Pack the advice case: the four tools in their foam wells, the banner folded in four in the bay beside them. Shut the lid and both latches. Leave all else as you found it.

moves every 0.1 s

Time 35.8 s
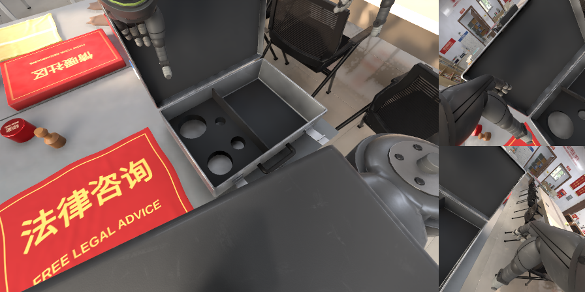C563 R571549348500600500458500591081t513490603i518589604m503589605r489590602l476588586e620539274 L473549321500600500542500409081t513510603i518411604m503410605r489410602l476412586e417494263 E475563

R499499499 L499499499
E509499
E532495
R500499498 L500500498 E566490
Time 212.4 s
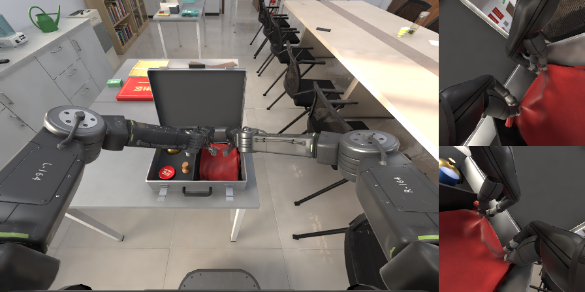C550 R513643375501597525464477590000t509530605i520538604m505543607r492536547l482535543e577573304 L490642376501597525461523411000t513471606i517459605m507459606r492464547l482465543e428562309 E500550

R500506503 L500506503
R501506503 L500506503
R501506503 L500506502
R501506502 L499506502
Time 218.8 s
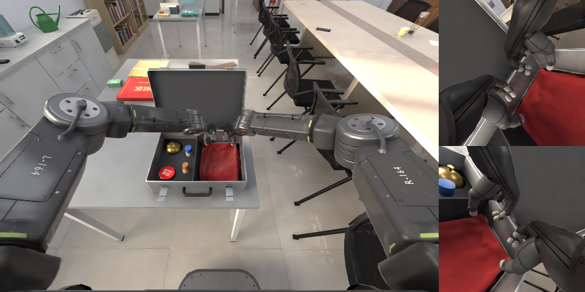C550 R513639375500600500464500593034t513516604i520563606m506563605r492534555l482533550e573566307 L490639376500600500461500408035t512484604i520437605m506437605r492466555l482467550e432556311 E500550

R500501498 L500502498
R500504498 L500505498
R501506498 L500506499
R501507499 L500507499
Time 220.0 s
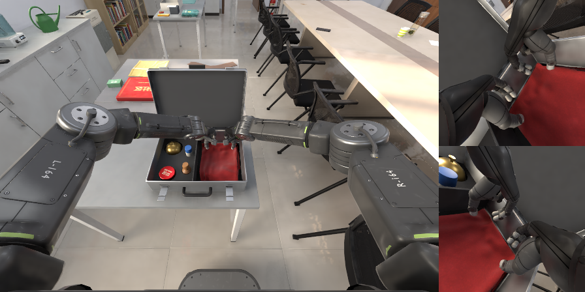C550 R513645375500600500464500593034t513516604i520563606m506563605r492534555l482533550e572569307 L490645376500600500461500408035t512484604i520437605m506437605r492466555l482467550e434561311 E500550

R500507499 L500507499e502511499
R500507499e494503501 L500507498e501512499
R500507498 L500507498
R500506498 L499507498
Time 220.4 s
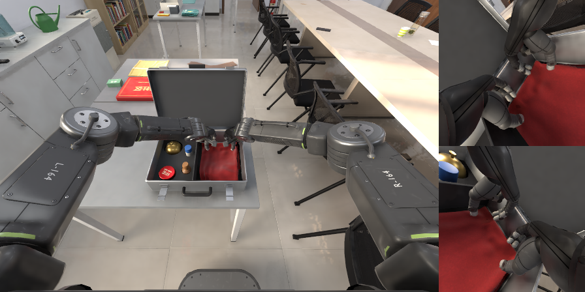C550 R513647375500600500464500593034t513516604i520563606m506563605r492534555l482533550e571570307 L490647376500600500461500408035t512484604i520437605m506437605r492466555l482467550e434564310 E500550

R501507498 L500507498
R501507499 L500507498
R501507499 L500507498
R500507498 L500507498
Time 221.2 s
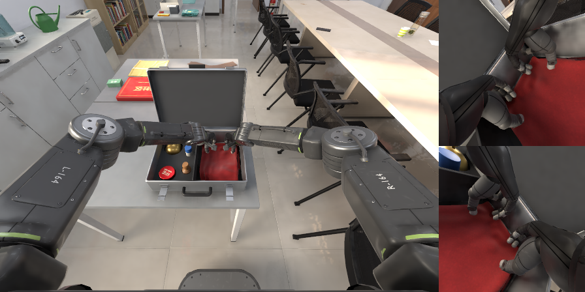C550 R513652375500600500464500593034t513516604i520563606m506563605r492534555l482533550e569573306 L490652376500600500461500408035t512484604i520437605m506437605r492466555l482467550e435568310 E500550

R500503499
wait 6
L500499498
hold
hold
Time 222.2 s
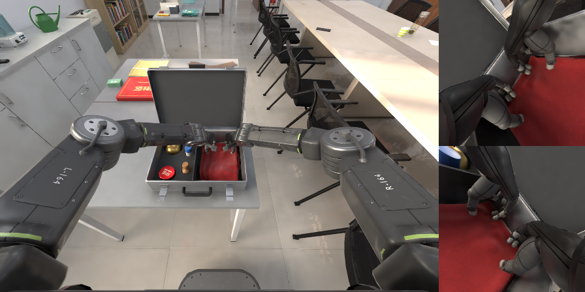C550 R513653375500600500464500593034t513516604i520563606m506563605r492534555l482533550e569574306 L490653376500600500461500408035t512484604i520437605m506437605r492466555l482467550e436568309 E500550

R500501498 L500500498
R500503498 L500502498
R500505498 L500504498
R500504499 L500504498
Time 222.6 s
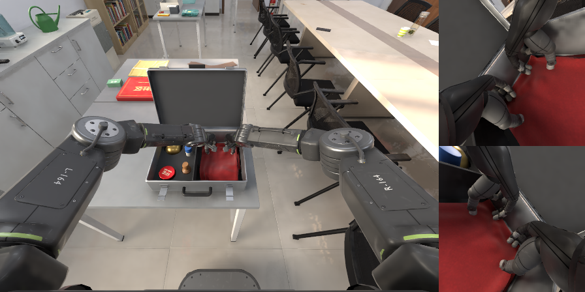C550 R513654375500600500464500593034t513516604i520563606m506563605r492534555l482533550e568574306 L490654376500600500461500408035t512484604i520437605m506437605r492466555l482467550e436569309 E500550

R500503499 L500503498
L500503498
hold
L500502499i501501500m500501500
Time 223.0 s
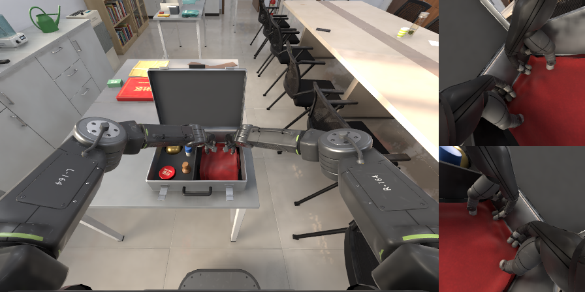C550 R513654376500600500464500593034t513516604i520563606m505563605r492534555l482533550e568575307 L490654376500600500461500408034t512484604i519437605m506437605r492466555l482467550e436569310 E500550

R500501499 L500501499t501501500
hold
Ri500499499
Lm499500500
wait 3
Rt500505500i500496501m500495500 Lt501496500i500505500m500505500
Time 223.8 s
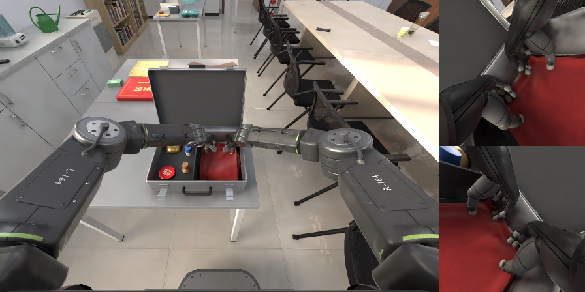C550 R513654376500600500464500593034t513516604i520562605m505562605r492534555l482533550e568575306 L490654376500600500461500408034t512484604i520438605m505437605r492466555l482467550e436569310 E500550

hold
Rm500495500 Lt500496500i500505500m500505500
Rt500504500i500494500m500495500 Lt500496500i500505500m500505500
Rt500504500i500494500m500495500 Lt500496500i500505500m500505500
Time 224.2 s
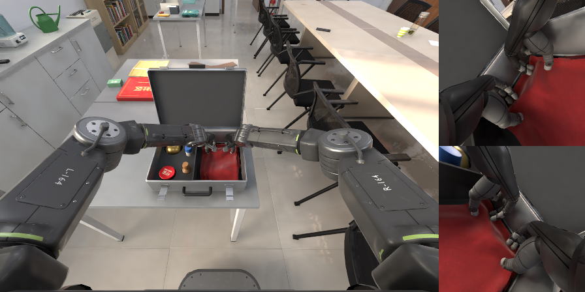C550 R513654376500600500464500593025t512520604i520559606m506557605r492534555l482533550e568575306 L490654376500600500461500408026t512481604i520443605m505443605r492466555l482467550e436569310 E500550

R501501498t500504500i500494500m500495500 Lt500496500i499505500m500505500
Rt500505500i500493500m500495500 Lt500496500i499506500m500505500
Rt500505500i500493499m500495500 Lt500495500i500506500m500505500
Rt500505500i499492499m500495500 L499501498t500495500i500506500m500505500
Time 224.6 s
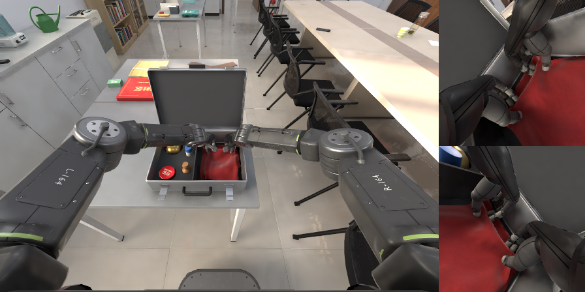C550 R513654376500600500464500593013t512525605i521552606m506550605r492534555l482533550e568575306 L490654376500600500461500408015t512477605i520449606m505449605r492466555l482467550e436569310 E500550

Rt500505500i499492499m500495500 Lt500495500i500507500m500505500
R501501499t500506500m500495500 L499501499500500500500t500495500i499508499m500506500
Rt500506500i500493500m500494500 L499501499t500494500i499509499m500506500
Rt500507499i499493499m499494499 Lt500494500i499509498m500506499
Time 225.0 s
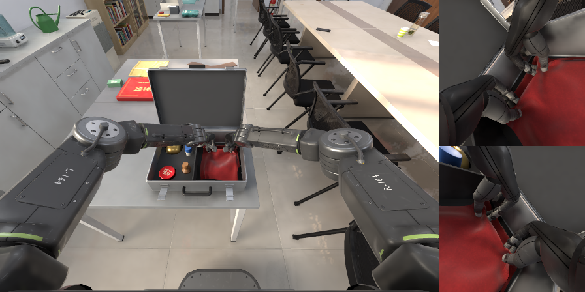C550 R513654376500600500464500593007t512528605i521547606m506547606r492534555l482533550e568575306 L490654376500600500461500408008t512474605i521455606m505453606r492466555l482467550e436569310 E500550

Rt500509499i499492498m499493499 Lt500492499m500507499
Rt500508499i499493498m500493499 Lt500498499m500507499
Rt500504499i499496499m500495499 Lt500495499i499504499m500503499
Rt501513496i497492498m499494497 Lt501487497i497506498m499505497r500500499
Rt501522492i496488495m498490494r500500498l500500498 Lt501479493i496509496m499508495r500500497l500500498
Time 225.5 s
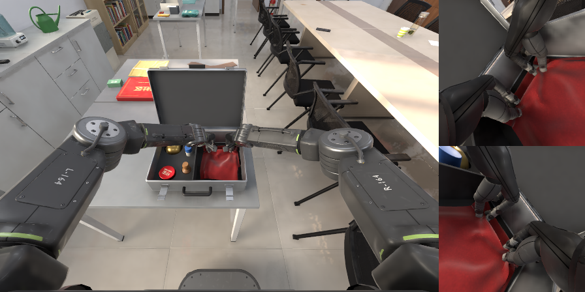C550 R513654376500600500464500593002t513529606i521544606m506543607r492534555l482533550e568575306 L490654376501600500461500408003t513473605i521458606m506457606r492466555l482467550e436569310 E500550

Rt502528489i495486494m498487493 Lt502474489i495512494m498511493l501500498
Rm498487493r500500497 Li496513494
Rl500500498 Lt502475490m497510494r500500498l501500498
Rr500500498 Lm497511494r500500498
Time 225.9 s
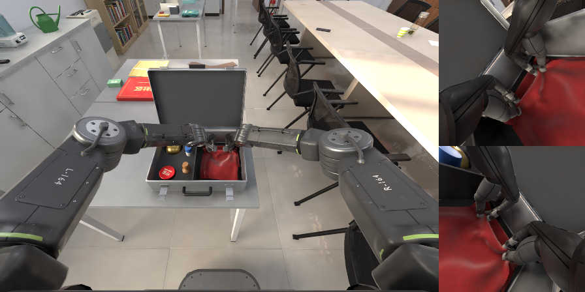C550 R513654376500600500464500593000t514530606i523542605m507543607r492534552l482533548e568575307 L490654376501600500461500408001t513471605i520457606m507458605r492466552l483467548e436569310 E500550

Rt502528488m496486492r500500498l501500498 Lt502475490i496514494r500500498l500500498
Rr500500498l501501498 Lr500500498l500500498
Rr500500498 Lr500500498
Rr500500498l500500498 Lr500500498l500500498
Rr500500498l500500498
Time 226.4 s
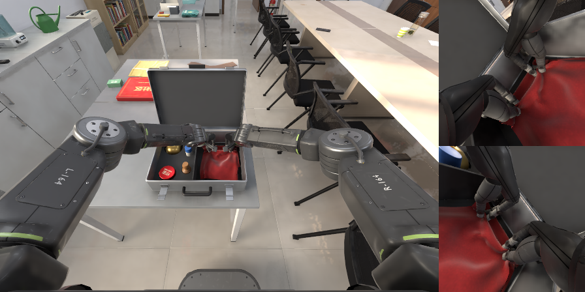C550 R513654376500600500464500593000t514530606i523542606m507543607r492534549l482534544e568575307 L490654376501600500461500408001t512471605i518457606m503458605r492466549l482467544e436569310 E500550

R501501499 L498501499r499499499l500499499
Rr499501499l500501499 Ll500499499
Lr500499499
R501500499 L498500499r500499499l500499499
Rr500501499
Lr500499499
Rr500501499
Rr500501499
hold
Rr500501500
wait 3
R500496498 L498495499
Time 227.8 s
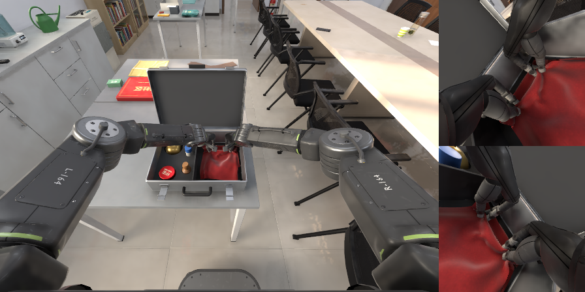C550 R513653375500600500464500593000t514530606i523542605m507543607r492536547l482535543e568574306 L490654376501600500461500408001t512471605i518457606m503458605r492464547l482465543e436569310 E500550

R498490497 L499490498
R497482495 L499481496
R498476493 L499475493
R499472490 L499471490
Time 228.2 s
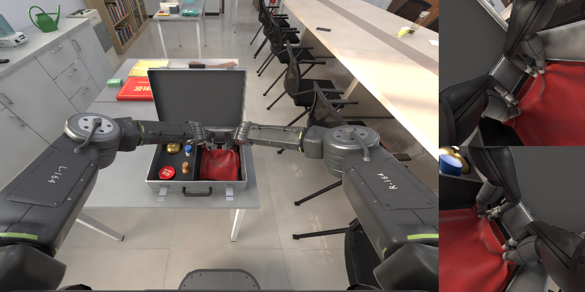C550 R512649374500600500464500593000t513531606i523541605m507543607r492536547l482535543e570572306 L490649375500600500461500408001t512471605i518457606m503458606r492464547l482465543e434566309 E500550

R500470488 L500469487
R500471486 L499470485
R500472484 L499471484e487478500
R500474482e514483499 L499472483
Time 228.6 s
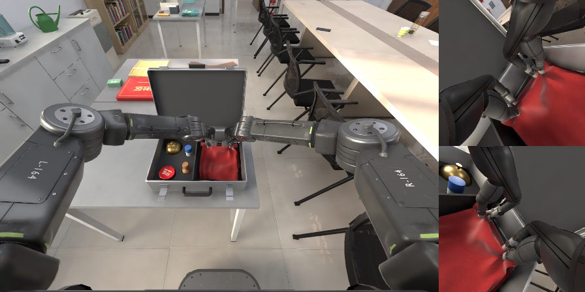C550 R512640371500600500464500593000t513531606i523541605m507543607r492536547l482535543e576567306 L490640371500600501461501408001t512471605i518457606m503458606r492464547l482465543e428560309 E500550

R501475482 L499474481
R500480483 L499479483
R500484487 L499484486
R500491491
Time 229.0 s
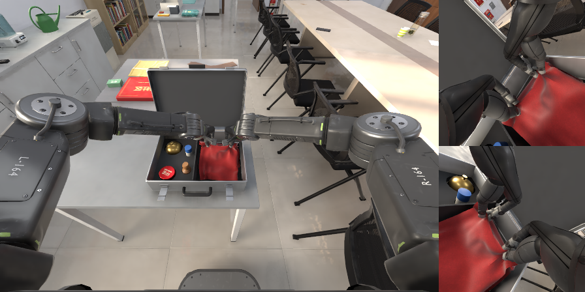C550 R512634366500600500464500593000t513531606i523541605m507543607r492536547l482535543e580563306 L490633367500600501461501408001t512471605i518457606m503458606r492464547l482465543e424554309 E500550

L499495495
hold
hold
hold
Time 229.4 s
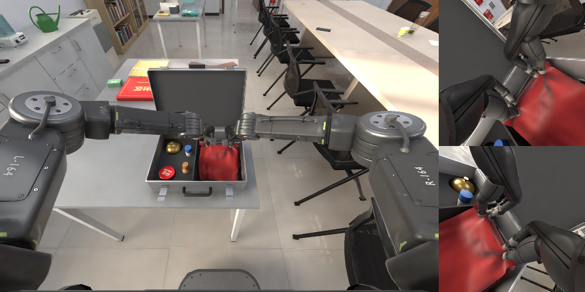C550 R512633365500600500464500593000t513531606i523541605m507543607r492536547l482535543e581562305 L490632366500600500461500408001t512471605i518457606m503458606r492464547l482465543e423554309 E500550

R500492496 L500492496
R500485493 L500484493
R500475489 L500474488
R500468486 L500467484
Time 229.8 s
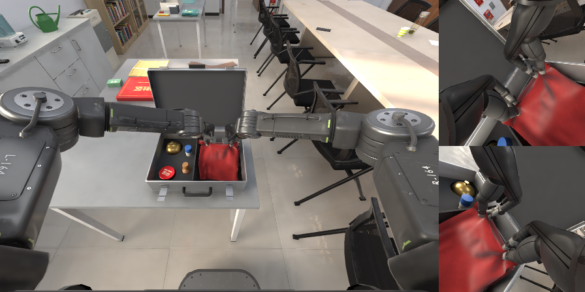C550 R512628363500600500464500593000t513531606i523541605m507543607r492536547l482535543e582561305 L490627363500600500461500408001t512471605i518457606m503458606r492464547l482465543e422551308 E500550

R500462484e510477498 L500463483
R500461482 L501461482e491475495
R499460482 L501461482
R499460481 L500461482
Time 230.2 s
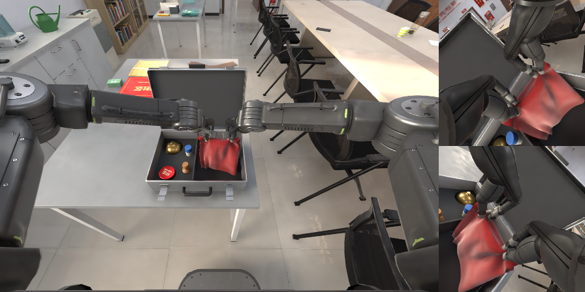C550 R511616358500600501464500593000t513531606i523541605m507543607r492536547l482535543e586553304 L490615358500600501461501408001t512471605i518457606m503458606r492464547l482465543e418544306 E500550

R499460481 L500462481
R500461480 L500462480
R500463478 L501463477
R500466475 L501465474e492477491
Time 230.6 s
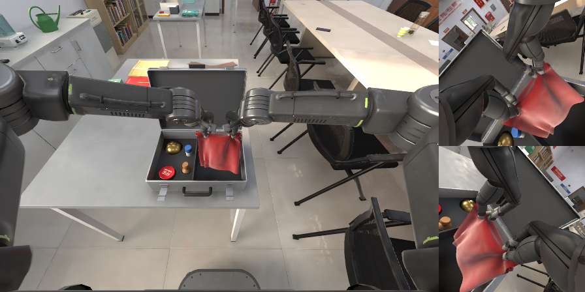C550 R511604352500600500464500593000t513531606i522540605m507543607r492536547l482535543e589547302 L490604352500600501461501408001t512471605i518457606m503458605r492464547l482465543e414537304 E500550

R500470470 L501468469
R499473466 L501472466
R499477464 L500477463
R499481463e506486494 L500481463
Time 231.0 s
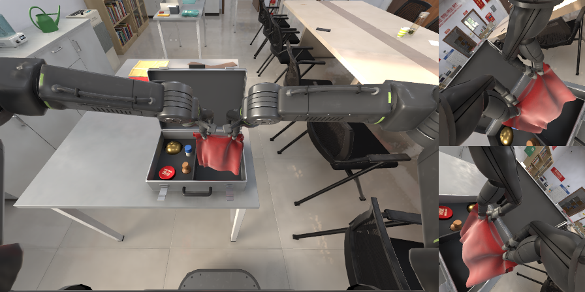C550 R511596342500600501464500593000t513531606i522540605m507543607r492536547l482535543e592543300 L490595342500600501461501408001t512471605i518457606m503458605r492464547l482465543e411531301 E500550

R499486469 L499486468
R500490475 L499491475
R500494484 L499495484
hold
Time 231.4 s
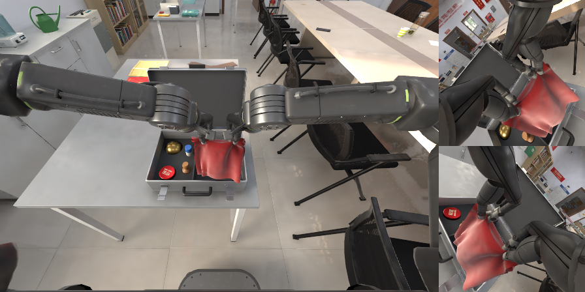C550 R511592335500600500464500593000t513531606i522540605m507543607r492536547l482535543e594539299 L490592335500600501461501408001t512471605i518457606m503458605r492464547l482465543e409528299 E500550

hold
hold
hold
hold
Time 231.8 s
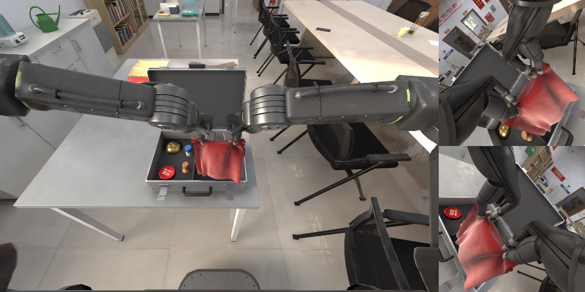C550 R511592334500600500464500593000t513531606i522540605m507543607r492536547l482535543e594539298 L490592334500600500461500408001t512471605i518457606m503458605r492464547l482465543e409528298 E500550

hold
hold
hold
hold
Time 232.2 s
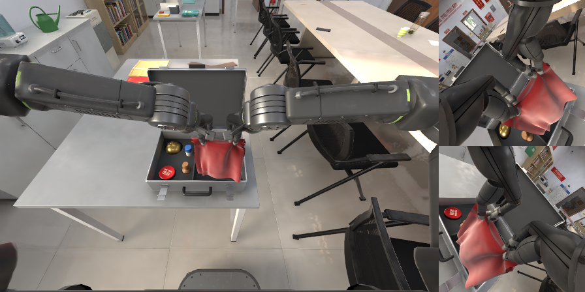C550 R511592334500600500464500593000t513531606i522540605m507543607r492536547l482535543e594539298 L490592334500600500461500408001t512471605i518457606m503458605r492464547l482465543e409528298 E500550

hold
hold
hold
hold
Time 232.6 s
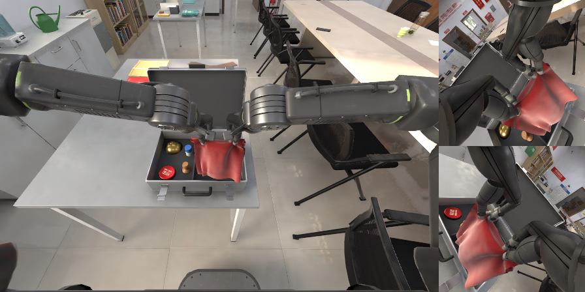C550 R511592334500600500464500593000t513531606i522540605m507543607r492536547l482535543e594539298 L490592334500600500461500408001t512471605i518457606m503458605r492464547l482465543e409528298 E500550

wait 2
R500500498 L500499498
R500500493 L500499493
R500500486 L500499486e501497499
R500500477e502494498 L500501478e499496498
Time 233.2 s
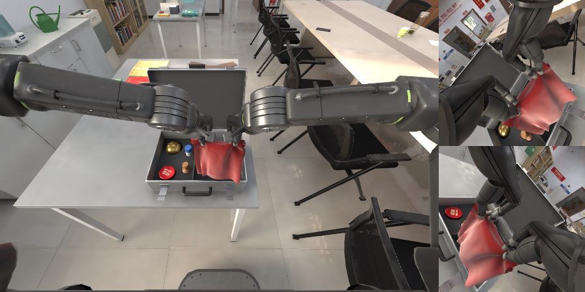C550 R511592333500600500464500593000t513531606i522540605m507543607r492536547l482535543e594539298 L490592333500600500461500408001t512471605i518457606m503458605r492464547l482465543e408528298 E500550

R501501469e500488497 L500502471
R501502465e500481496 L501503467
R501503463e499479496 L501503465
R501504464e496485498 L500504465
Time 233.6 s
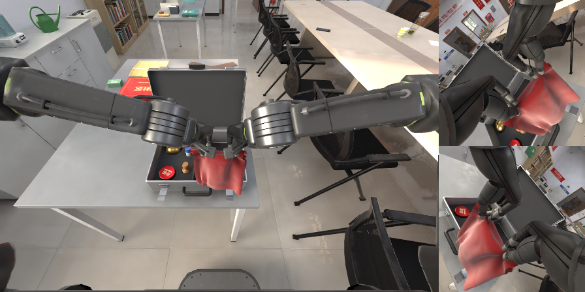C550 R511593323500600501464499593000t513531606i522540605m507543607r492536547l482535543e594535297 L490593324500600501461501408001t512471605i518457606m503458605r492464547l482465543e408527298 E500550

R501506464e495486499 L499506465
R500510466e491486501 L499510466
R499514468e488486503 L499514469
R499521476e486491506 L499521477
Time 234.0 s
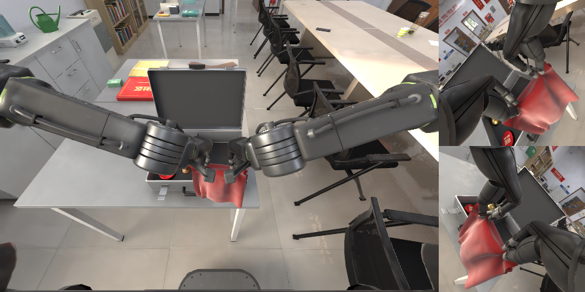C550 R511596312500600501464500593000t513531606i522540605m507543607r492536547l482535543e592530297 L490596313500600501461501408001t512471605i518457606m503458605r492464547l482465543e409528299 E500550

R499525485e487501508 L500526486
R499524493e490508508 L501525492
R500520497 L501520496
R500512499
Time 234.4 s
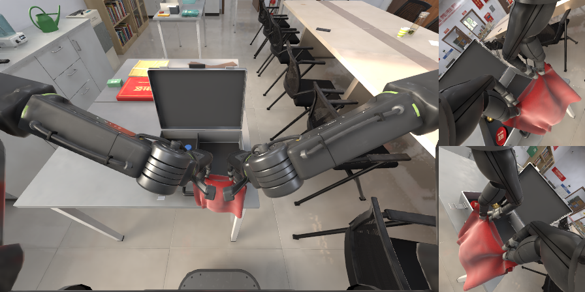C550 R511603309500600500464500593000t513531606i522540605m507543607r492536547l482535543e589531300 L490603310500600500461500408001t512471605i518457606m503458605r492464547l482465543e411533301 E500550

L500505498
R500502498 L500502498
hold
L500500499
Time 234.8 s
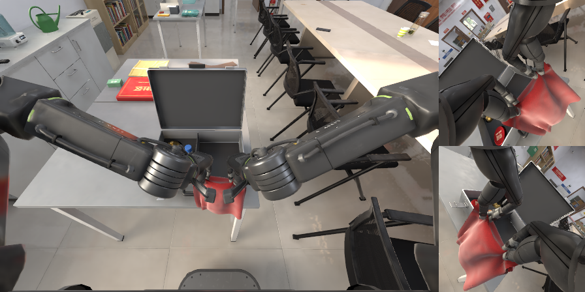C550 R511605309500600500464500593000t513531606i522540605m507543607r492536547l482535543e588532300 L490604310500600500461500408001t512471605i518457606m503458605r492464547l482465543e411534302 E500550

hold
hold
hold
hold
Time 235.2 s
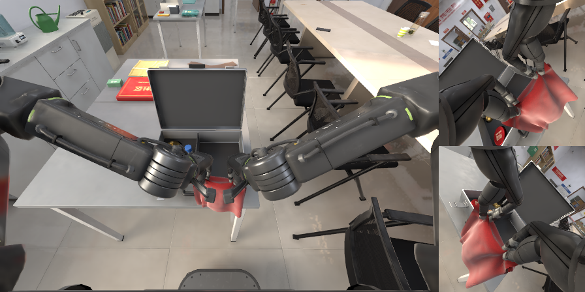C550 R511605309500600500464500593000t513531606i522540605m507543607r492536547l482535543e588532300 L490605310500600500461500408001t512471605i518457606m503458605r492464547l482465543e411534302 E500550

L500499500
hold
hold
hold
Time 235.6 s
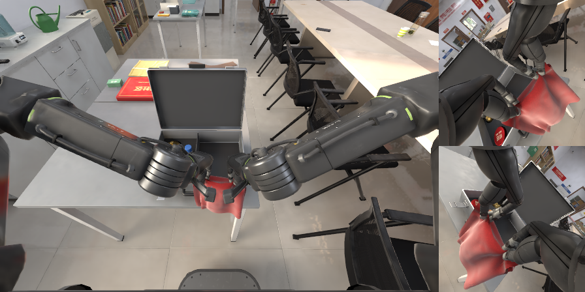C550 R511605309500600500464500593000t513531606i522540605m507543607r492536547l482535543e588532300 L490604310500600500461500408001t512471605i518457606m503458605r492464547l482465543e411534302 E500550

hold
hold
hold
hold
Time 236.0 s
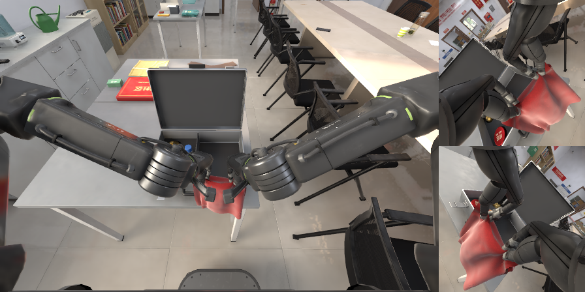C550 R511605309500600500464500593000t513531606i522540605m507543607r492536547l482535543e588532300 L490604310500600500461500408001t512471605i518457606m503458605r492464547l482465543e411534302 E500550

R500500504 L500501503
R500501510 L500502509
R501503517 L500503516
R501504522 L500504522
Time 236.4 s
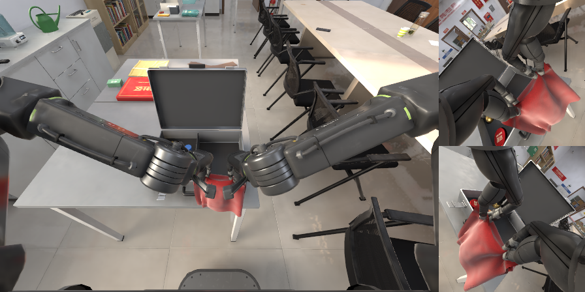C550 R511605312500600500464500593000t513531606i522540605m507543607r492536547l482535543e589532300 L490605313500600500461500408001t512471605i518457606m503458605r492464547l482465543e410534302 E500550

R501506526 L501505525
R501507527e501503501 L501507526e501502501
R501509526 L500508526
R501510525 L500509526
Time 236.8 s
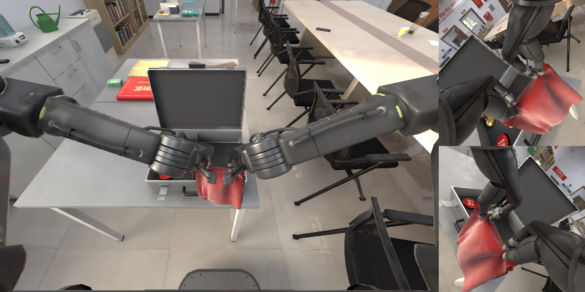C550 R511608320500600500464500593000t513531606i522540605m507543607r492536547l482535543e589534300 L490607321500600500461500408001t512471605i518457606m503458605r492464547l482465543e410535302 E500550

R501511525 L500510526
R500511525 L500511526
R500512524 L500513525
R500512524 L500514524
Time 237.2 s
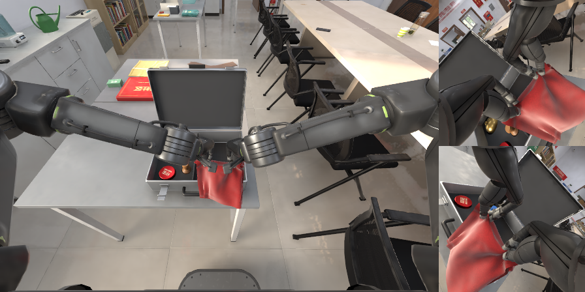C550 R511612328500600500464501593000t513531606i522540605m507543607r492536547l482535543e589536301 L490611329500600500461500408001t512471605i518457606m503458605r492464547l482465543e411538303 E500550

R500513524e493507505 L500514524
R500514524 L499515523
R500516524 L499516523
R500517523 L499517523e508508505
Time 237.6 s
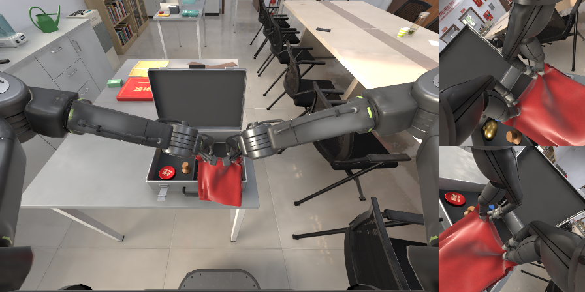C550 R511617336500600500464500593000t513531606i522540605m507543607r492536547l482535543e587539302 L490616337500600500461500408001t512471605i518457606m503458605r492464547l482465543e413541304 E500550

R500518521 L500517521
R500520520 L500518519
R501520518 L501519517
R501521516 L500521516
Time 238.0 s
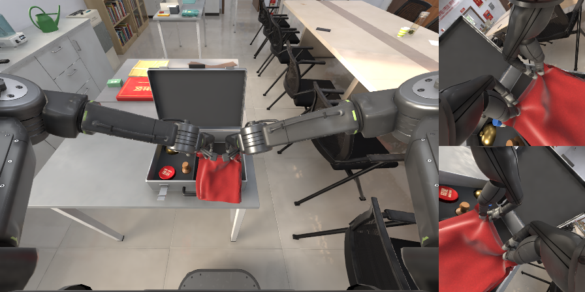C550 R511623343500600500464501593000t513531606i522540605m507543607r492536547l482535543e585543304 L490622344500600500461500408001t512471605i518457606m503458605r492464547l482465543e415544305 E500550

R501522515e492515505 L500522515
R500524513e491514505 L500524514
R500526511 L500525512
R500527510 L500527510
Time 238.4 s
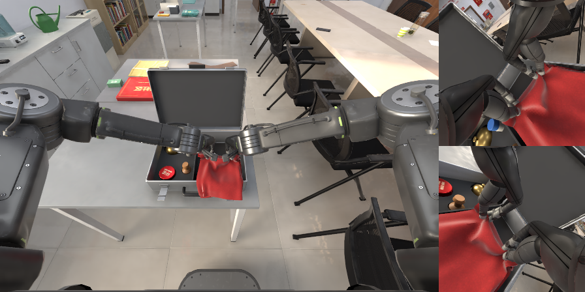C550 R511630348500600500464500593000t513531606i522540605m507543607r492536547l482535543e582548306 L491630349500600500461500408001t512471605i518457606m503458605r492464547l482465543e418549307 E500550

R500527508 L501527508
R500526507 L501526507
R500522505 L500522505
R500516503 L500516503
